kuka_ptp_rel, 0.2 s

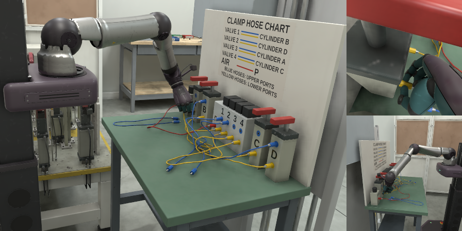R joints -9 84 41 55 97 -76 -5, 669 175 901, 43 6 -90, -22 -96 -17, 1, tips 16 35 106, 18 57 109, 6 45 62, -10 43 56, -22 41 51. Torso joints 847. Base. Camera -162 -1027 1393, 49 81 -33, 86 -50 7

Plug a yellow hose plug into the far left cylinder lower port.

PTP_REL {A1 -0.29, A2 0.58, A3 0.09, A4 -1.99, A5 0.14, A6 -0.17, A7 -1.41}
GRIP(0.0)
SET_thumb({thumb_x 1.1, thumb_y 3.3, thumb_z -3.3})
